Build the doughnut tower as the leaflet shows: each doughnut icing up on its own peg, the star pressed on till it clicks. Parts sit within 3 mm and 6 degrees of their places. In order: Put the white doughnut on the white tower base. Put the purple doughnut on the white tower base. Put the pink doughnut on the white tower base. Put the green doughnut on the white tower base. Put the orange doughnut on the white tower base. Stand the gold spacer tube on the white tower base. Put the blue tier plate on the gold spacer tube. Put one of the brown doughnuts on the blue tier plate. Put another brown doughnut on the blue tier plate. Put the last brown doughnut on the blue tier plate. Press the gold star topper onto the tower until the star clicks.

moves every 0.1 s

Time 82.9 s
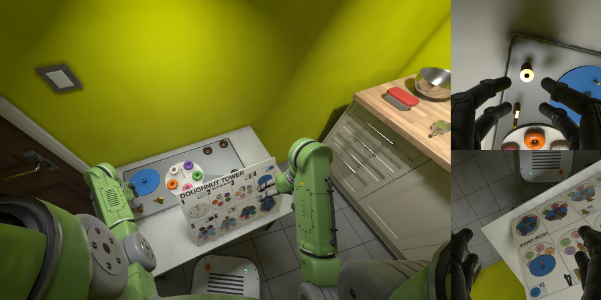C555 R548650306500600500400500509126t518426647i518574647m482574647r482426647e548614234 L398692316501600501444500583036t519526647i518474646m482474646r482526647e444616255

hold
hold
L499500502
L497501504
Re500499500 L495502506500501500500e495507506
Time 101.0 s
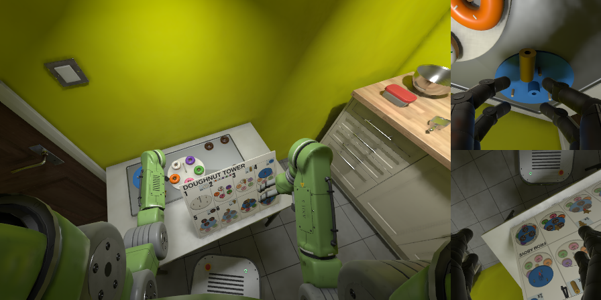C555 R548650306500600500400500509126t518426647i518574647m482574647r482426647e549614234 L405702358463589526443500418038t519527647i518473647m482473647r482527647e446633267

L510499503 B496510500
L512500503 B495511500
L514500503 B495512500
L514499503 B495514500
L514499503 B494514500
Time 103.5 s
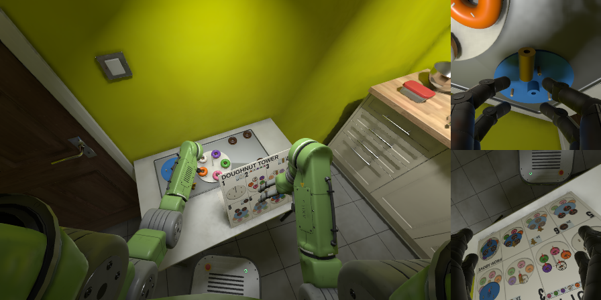C555 R548650306500600500400500509126t518426647i518574647m482574647r482426647e549614234 L441702369463589526443500418038t519527647i518473647m482473647r482527647e454632277

L505499501 B498505500
L504498500 B498504500
L503499500
B499501500
hold
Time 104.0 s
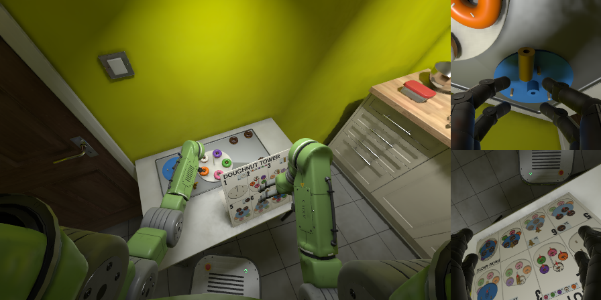C555 R548650306500600500400500509126t518426647i518574647m482574647r482426647e548614234 L442702369463589526443500418038t519527647i518473647m482473647r482527647e455632278

hold
hold
hold
L500501499i500501500m500501500
L500504498t500499500r500499500
L501507498
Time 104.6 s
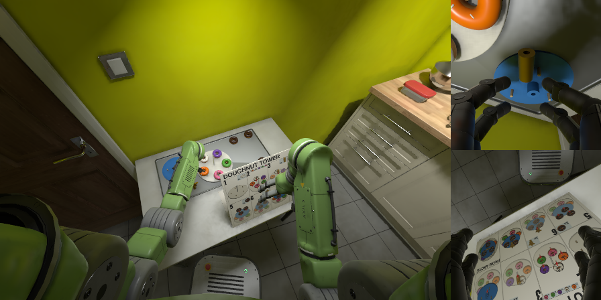C555 R548650306500600500400500509126t518426647i518574647m482574647r482426647e548614234 L442702369463589526443500418037t519527647i518473647m482473647r482527647e454632278

L501509498m500501500
L501511498
L501512499
L501511499
L500509499
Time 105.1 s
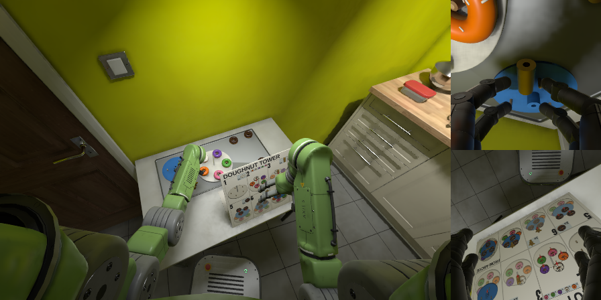C555 R548650306500600500400500509126t518426647i518574647m482574647r482426647e548614234 L443708369463589526443500418036t519526647i518474647m482474647r482526647e455633279

L500508499
L500506499
L500504499
L500503499
hold
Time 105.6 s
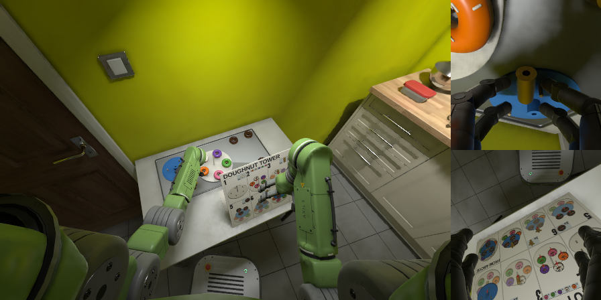C555 R548650306500600500400500509126t518426647i518574647m482574647r482426647e548614234 L443712369463589526443500418036t519526647i518474647m482474647r482526647e455633279

L500500499
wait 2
Lt500494500i500506500m500506500r500494500
Lt500490500i500511500m500511500r500489500
Lt500493498i500511497m500511497r500489497
Lt500499500i500502500m500501500r500499500
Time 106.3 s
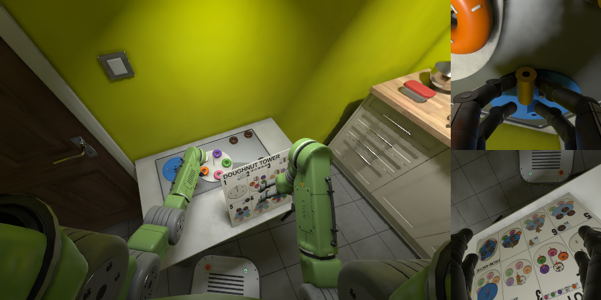C555 R548650306500600500400500509126t518426647i518574647m482574647r482426647e548614234 L443712369463589526443500418021t519519646i518481647m482483646r482517646e455633279

Lt500499500i500502500m500501500r500499500
Lt500489497i500514495m500513496r500487496
Lt500479491i500529486m500528487r500472487
Lt500474487i500536480m500532482r500468482
Lt500478490i500531484m500517491r500482491
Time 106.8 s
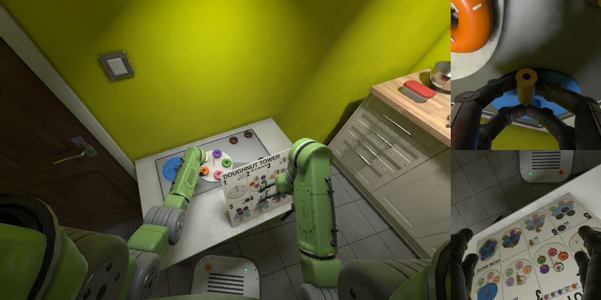C555 R548650306500600500400500509126t518426647i518574647m482574647r482426647e548614234 L443712369463589526443500418017t519516646i518483646m482495642r482505642e455633279

Lt500484494i500524490m500511495r500489495
Lt500489496i500517494m500505498r500495498
hold
Lm500505498r500495498
Lm500506498r500494498
hold
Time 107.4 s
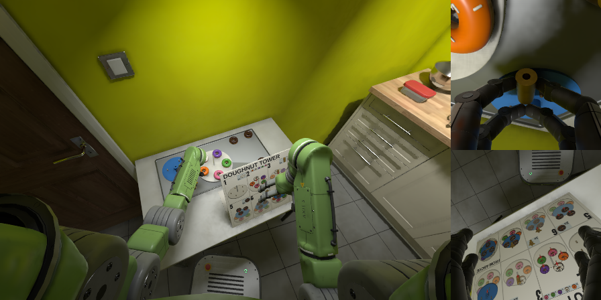C555 R548650306500600500400500509126t518426647i518574647m482574647r482426647e548614234 L443711369463589526443500418018t519517646i518483646m482494642r482506642e455633279

L499500499t500489496i500516494m500504499r500496499
L499498499t500490497i500515495
L499496499m500503499r500497499
L500493499t500491497i500514495m500502499r500497499
L500490499t500494498i500509497m500498501r500502501
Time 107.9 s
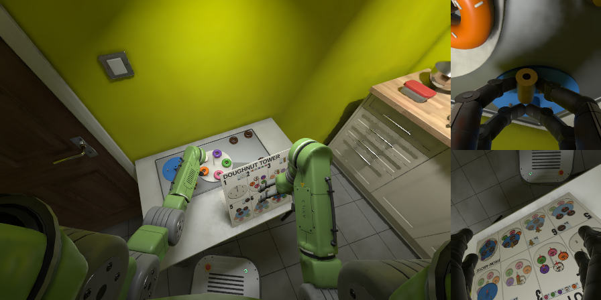C555 R548650306500600500400500509126t518426647i518574647m482574647r482426647e548614234 L443710368463589526443500418018t519517647i518483646m482493643r482507643e455633279

L500489500t500496499i500505499m500495502r500505502
L500489500
L500491499
L500492499
L500493500
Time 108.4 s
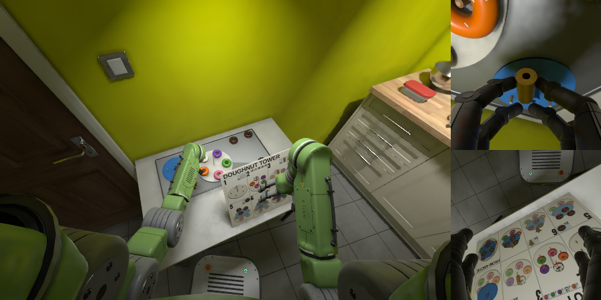C555 R548650306500600500400500509126t518426647i518574647m482574647r482426647e548614234 L443705369463589526443500418020t519518647i518482647m482489645r482511645e455633278

L500495500
L500497499
hold
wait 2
L500495500500503501500
L500490500499507502500
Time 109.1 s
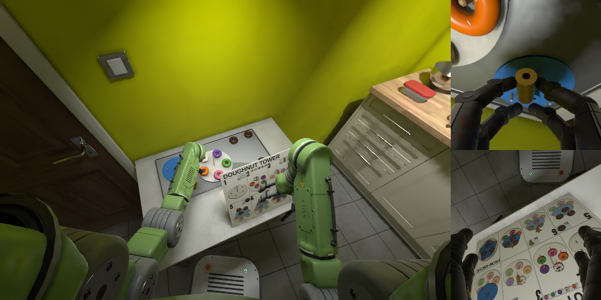C555 R548650306500600500400500509126t518426647i518574647m482574647r482426647e548614234 L443704369463589526442500419020t519518647i518482647m482489645r482511645e455632277

L501487500498510503500
L501487500498510503500
L501487500498510503500
L501488499498510503500
L501488500498511503500
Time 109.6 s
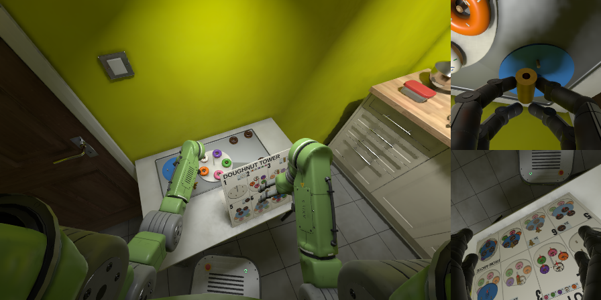C555 R548650306500600500400500509126t518426647i518574647m482574647r482426647e548614234 L443697369463588530428494431020t519518647i518482647m482489645r482511645e454632275

L501489500497511503500
L502488500497512503500
L502488499498512504500
L502488500498512504500
L501489500498512504500
